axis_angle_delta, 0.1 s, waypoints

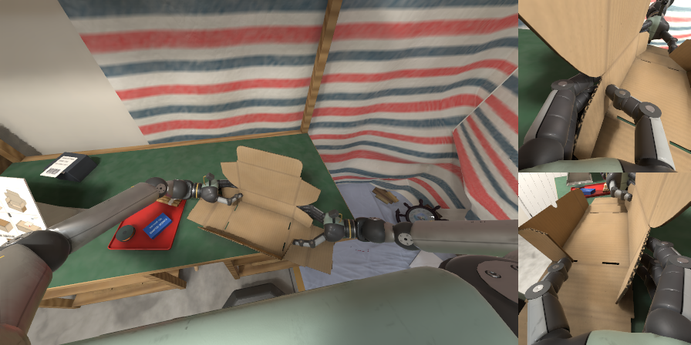R 350 -196 783, 34 89 -31, 93 -36 0, 97, tips 0 -58 147, 23 62 147, 0 56 147, -23 56 147. L 521 -2 789, -10 -97 -21, -99 10 2, 0, tips 0 10 142, 23 -6 146, 0 -5 146, -23 -4 145. Base. Head -10 50. Camera 130 -14 1379, 63 -11 -77, -17 -99 0

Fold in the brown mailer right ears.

right position: -1.1 -1.2 0.2; rotation: 0.31 -0.23 0.92 0.1; gripper: 12.4; thumb: 0.0 -1.5 -0.1; index: 0.0 1.1 0.0; middle: 0.0 1.4 0.0; ring: 0.0 1.4 0.0
left position: 0.0 0.0 -0.1; rotation: 0.11 0.80 0.59 0.4; gripper: 0.1; thumb: 0.0 -2.1 -1.1; index: 0.0 2.2 -1.3; middle: 0.0 1.2 -0.6; ring: 0.0 1.4 -0.7
base: 0.0 0.0 0.0
head: -0.5 0.1
